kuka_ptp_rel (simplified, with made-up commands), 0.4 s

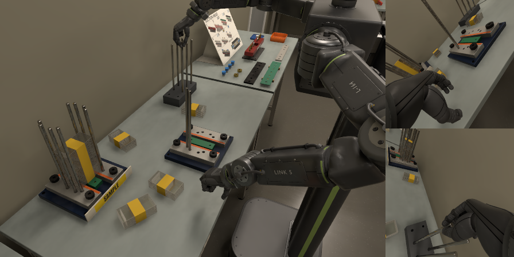R joints 91 40 -89 85 83 -55 13, 625 -135 284, -1 0 -100, 83 56 0, 0, tips 13 32 104, 21 44 106, 5 46 105, -8 35 48, -18 35 44. L joints 85 119 -134 128 49 -15 11, 248 399 73, 0 0 -100, -96 27 0, 43, tips 13 -11 104, 20 -67 105, 5 -67 105, -8 -34 55, -18 -33 50. Torso joints 849. Base. Camera 103 882 691, 33 -72 -61, -91 -42 1

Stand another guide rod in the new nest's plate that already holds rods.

R: PTP_REL {A1 0.51, A2 -0.14, A3 0.37, A4 -0.40, A5 0.54, A6 -0.69, A7 -0.40}
R: GRIP(0.0)
L: GRIP(42.4)
